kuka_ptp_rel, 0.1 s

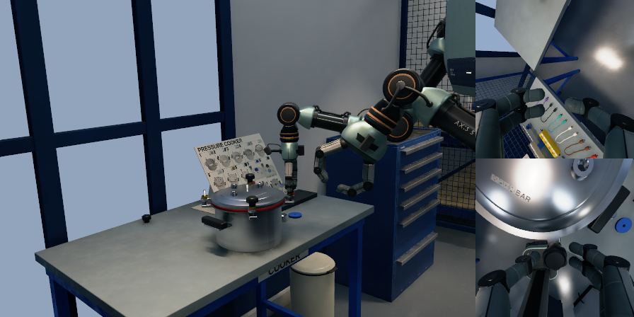R joints 28 -7 75 -6 -104 91, 563 -188 188, 0 0 -100, 1 -100 0, 41, tips 0 -30 146, 12 28 146, -12 28 146. L joints -12 28 141 19 -90 22, 437 282 319, 58 0 -81, -81 0 -58, 25, tips 0 22 130, 12 -20 131, -12 -20 130. Torso joints 943. Base. Camera 438 1131 556, 21 -96 -20, -98 -21 -4

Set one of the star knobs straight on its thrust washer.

R: PTP_REL {A1 0.02, A2 -0.05, A3 0.53, A4 -0.06, A5 -0.55, A6 -0.05}
R: GRIP(41.6)
